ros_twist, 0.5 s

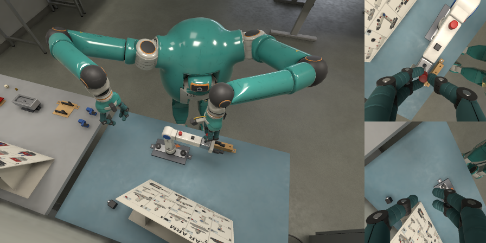R 324 -367 303, 1 1 -100, -61 79 0, 24, tips 0 -21 145, 12 20 147, -12 20 147. L 418 -15 289, 0 -7 -100, -99 -13 1, 4, tips 0 11 144, 12 -10 146, -12 -10 146. Base. Camera 767 -138 967, -52 4 -85, 10 100 -1

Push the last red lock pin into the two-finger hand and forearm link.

right_twist: {linear: {x: 0.000, y: 0.000, z: 0.000}, angular: {x: 0.00, y: 0.00, z: 0.00}}
right_gripper: {position: 0.024}
right_thumb: {thumb_x: 0.000, thumb_y: 0.000, thumb_z: 0.000}
right_index: {index_x: 0.000, index_y: 0.000, index_z: 0.000}
right_middle: {middle_x: 0.000, middle_y: 0.000, middle_z: 0.000}
left_twist: {linear: {x: 0.000, y: -0.001, z: -0.020}, angular: {x: -0.01, y: -0.02, z: 0.00}}
left_gripper: {position: 0.000}
left_thumb: {thumb_x: 0.000, thumb_y: 0.000, thumb_z: 0.000}
left_index: {index_x: 0.000, index_y: 0.000, index_z: 0.000}
left_middle: {middle_x: 0.000, middle_y: 0.000, middle_z: 0.000}
cmd_vel: {linear: {x: 0.000, y: 0.000}, angular: {z: 0.000}}
